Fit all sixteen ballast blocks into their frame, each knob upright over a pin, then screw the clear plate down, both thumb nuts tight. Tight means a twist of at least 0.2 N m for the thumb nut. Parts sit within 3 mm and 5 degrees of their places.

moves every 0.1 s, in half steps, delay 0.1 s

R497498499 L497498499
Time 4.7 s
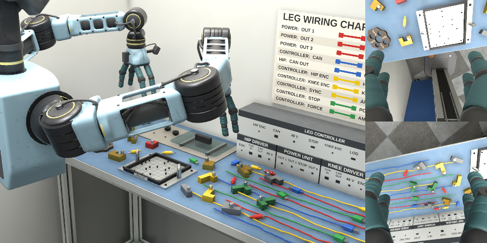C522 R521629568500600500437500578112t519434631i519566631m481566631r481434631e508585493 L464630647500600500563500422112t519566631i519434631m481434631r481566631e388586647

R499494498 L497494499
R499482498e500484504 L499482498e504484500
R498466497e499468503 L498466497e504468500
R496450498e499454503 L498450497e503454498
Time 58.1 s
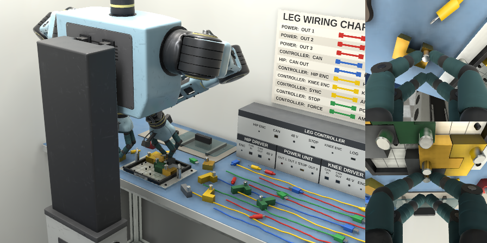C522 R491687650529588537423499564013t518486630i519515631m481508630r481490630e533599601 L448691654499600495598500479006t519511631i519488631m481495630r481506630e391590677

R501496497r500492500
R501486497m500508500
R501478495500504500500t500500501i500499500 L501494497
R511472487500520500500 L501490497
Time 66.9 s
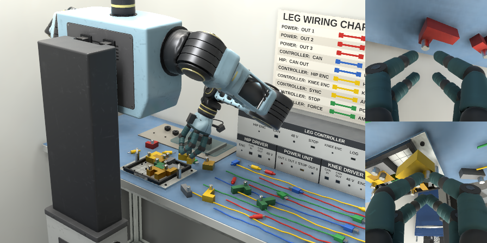C522 R502678629454588488531504405005t519490630i519511631m481505630r481495630e558620566 L418684727449585516469499405020t519518631i519482631m481482631r481518631e399590680

R464512521504554502500
R477514513503534501500
R490510503503516501500
hold
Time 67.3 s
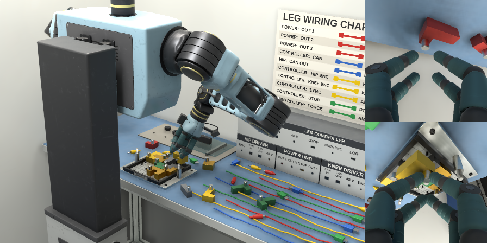C522 R497681633453588501506505400005t519490630i519511631m481505630r481495630e556623563 L418685727449585516468500405020t519518631i519482631m481482631r481518631e399590680

L501498497
hold
hold
R502502499499494498500 L499508498502500499500t500499499i500502499m500503499r500497499
R503504501497490499500 L499518498t500494498i500509497m500510497r500490497
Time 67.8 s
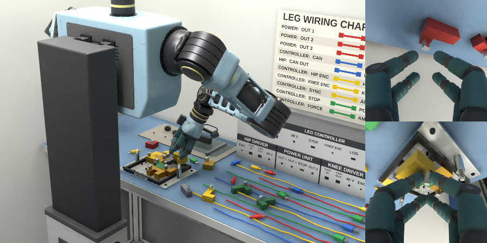C522 R497681633453588501507505400005t519490630i519511631m481505630r481495630e556623563 L418685727450585517468500405020t519517631i519482631m481483631r481517631e400590680

R503508501497490499500 L499522498t500498500i500503499m500504499r500496499
R502510499 L501520497t500494498i500510497m500510496r500490496
R499512498 L501512497t500501501i500500501m500500501r500500501
R497512495501502497500 Lt500502501i500497502m500495502r500505502
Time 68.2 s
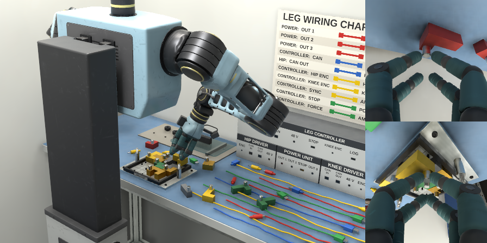C522 R497683633453588498511504401005t519490630i519511631m481505630r481495630e555623565 L418689728450585517468500405009t519513629i519488629m481491628r481509628e401592680

R497512495 Lt500503502i500495503
R498512497
R501508497 Li500498501
hold
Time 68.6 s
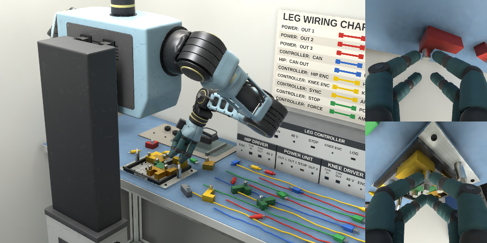C522 R497686633454589498510503401005t519490630i519511631m481505630r481495630e554624565 L418689727450585517468500405017t519516631i519484632m481485631r481515631e402592680

hold
hold
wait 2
R501500497501500502500 L501498497499500498500t500494500i500506499m500505500r500495500
R501502497
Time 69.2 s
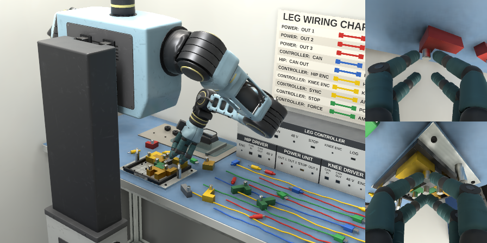C522 R497686633453588499510504401005t519490630i519511631m481505630r481495630e554624565 L418689727450585517468500405015t519515631i519484632m481485631r481515631e401592680

R501506497 Lt500494500i500506500m500505500r500495500
R501506497500498500500 Lt500500499i500501500m500505500r500495500
Lm500505500r500495500
R501500497 Lt500500499i500500499m500505500r500495500
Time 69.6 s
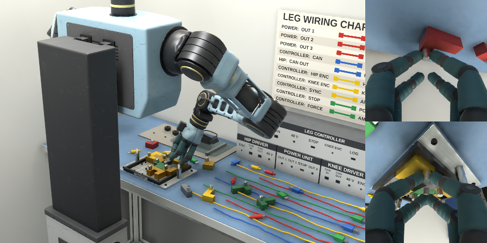C522 R497687633453588498511504401005t519490630i519511631m481505630r481495630e554624565 L418689727451585517468500405010t519513631i519487632m481492631r481508631e401592680

Lt500499500i500503499m500501500r500499500
Lt500491496i500514494m500511494r500489494
Lt500486494i500521490m500518490r500482490
Lt500489495i500517492m500514492r500486492
hold
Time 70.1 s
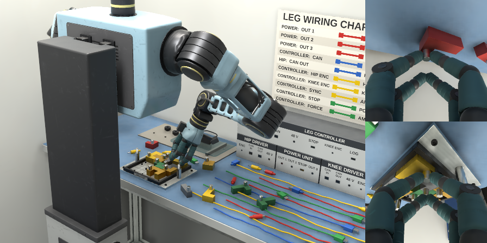C522 R497687633453588498511504401005t519490630i519511631m481505630r481495630e554624565 L418689727450585517468500405006t519512630i519489631m481495630r481505630e401592680

Lt500489495i500517492m500514492r500486492
L500496496r500485492
Lt500488495i500519491m500515492
Lm500516492r500484492
Li500520490m500516491r500484491
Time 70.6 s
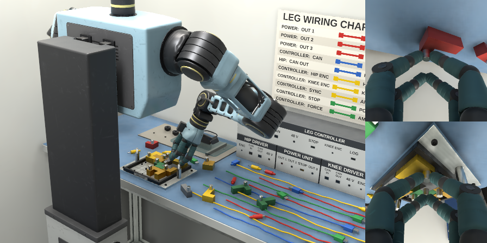C522 R497687633453588498511504401005t519490630i519511631m481505630r481495630e554624565 L418689727450585517468500405006t519511630i519489631m481495630r481505630e401592680

Lt500487495m500517491r500483491
Lt500487494i500521489m500518490r500482490
Rt500511495i500482491m500484491r500516491 Lt500486494i500522489
Rt499500500i500499500m500499500r500499500 L501494497i500523488m500519489r500481489
Rt500498500i500502500m500502500r500498500 L501490497t500485493m500520488r500480488
Rt500496500i500504500m500504500r500496500 L501486497i500524487
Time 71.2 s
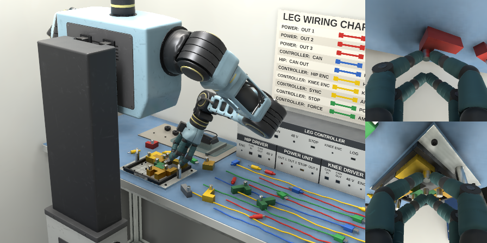C522 R497687633453588498511504401008t518488631i519513631m481507630r481493631e554624565 L418689727450585517468500405006t519511630i519489631m481495630r481505630e401592680

Rt500493500i500507500m500509500r500491500 L502480492t500484493m500521488r500479488
Rt500493500i500507499m500509500r500491500 L507470484500498500500t500484492i500525486m500521487r500479487
R500492496t500497500i500502500m500508501r500492501 L520454466m500522487r500478487
R500482496 L535432441497498499500t500482491i500527484m500524485r500476485e475466496
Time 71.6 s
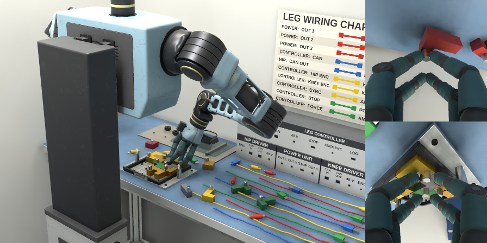C522 R497686633453588498511504401021t519482631i519519631m481516631r481484631e554624565 L420683724451585516469500405006t519511630i519489631m481495630r481505630e398590680

R504474491500494500500 L549420417t500480489i500530481m500526482r500474482
R513472483500480500500 L558424400497498499500t499479489i500532479m500528480r500472480
R529478467499454498500 L563446392497498499500
R551488448501422497500 L566470390496498500500
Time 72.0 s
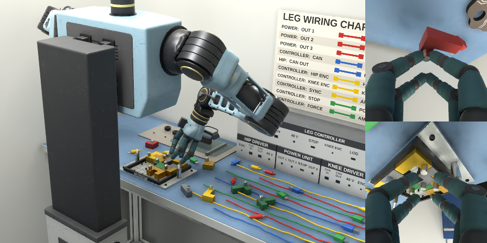C522 R499682630454588493523504403019t519482631i519518631m481517631r481483631e556622565 L429672709452586516469500405005t518511630i519490630m481495629r481505629e394584679

R569496435500396496500 L566486390496498500500t500479489
R578498427501382497500 L567494388
R582498423500376496500 L567498388496498498500
R586498421502372496500 L566500386496498498500e560512516
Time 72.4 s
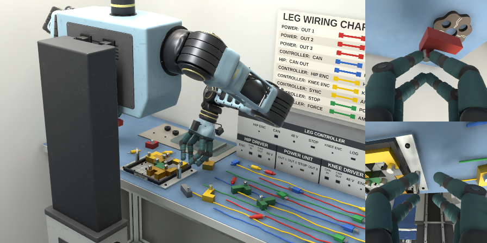C522 R514682616474590465584503447019t519482631i519518631m481518631r481482631e560616567 L442670687452587514470499405005t519511630i519490630m481495629r481505629e400586681

R587500422502372496500 L566498386495496499500
R588500424502372496500 L566498386
R590500428502372496500 L569498387495498499500
R591500429503372498500 L567500388496498498500
